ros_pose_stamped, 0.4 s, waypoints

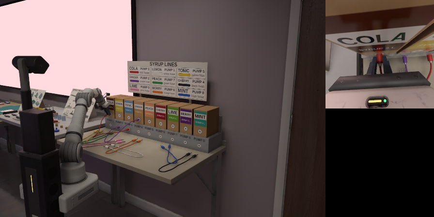R 789 288 142, 52 -10 -85, -20 -98 -1, 16. Base. Camera -1031 -1123 639, 88 43 -20, 44 -90 0
pose: {position: {x: 0.7894, y: 0.2881, z: 0.1422}, orientation: {x: 0.956, y: -0.097, z: 0.275, w: 0.023}}
gripper: {position: 0.0162}
base: {forward: 0.0000, left: 0.0000, turn_left: 0.000}

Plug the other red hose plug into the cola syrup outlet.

pose: {position: {x: 0.7893, y: 0.2879, z: 0.1425}, orientation: {x: 0.956, y: -0.097, z: 0.275, w: 0.023}}
gripper: {position: 0.0272}
base: {forward: 0.0001, left: 0.0000, turn_left: 0.000}
